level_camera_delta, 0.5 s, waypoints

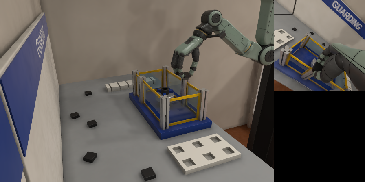R 214 334 938, -1 100 -1, -94 -1 -34, 31, tips 20 31 148, 27 81 150, 6 81 150, -16 74 145. Base. Camera 532, -1 41 91, 100 4 0

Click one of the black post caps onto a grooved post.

R499508500500500500486t501524493i499483495m500491497r500500500 B500500500
